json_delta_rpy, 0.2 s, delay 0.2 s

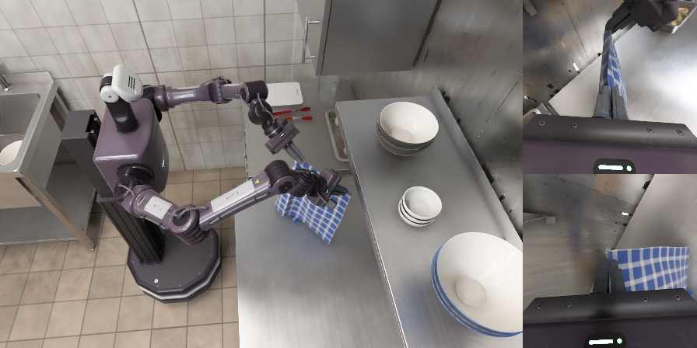R 758 -294 1192, 74 22 -63, -49 -47 -73, 2. L 641 -155 1194, 61 -56 -56, -76 -61 -21, 3. Camera 463 -913 2172, 3 59 -81, 100 -8 -2

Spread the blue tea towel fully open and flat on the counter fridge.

{"right": {"position": {"x": 17.3, "y": 19.1, "z": 1.6}, "rotation": {"roll": 1.4, "pitch": -1.1, "yaw": -3.7}, "grip": 0.04}, "left": {"position": {"x": 26.1, "y": 25.7, "z": 2.1}, "rotation": {"roll": 3.5, "pitch": -4.7, "yaw": -4.2}, "grip": 0.00}}
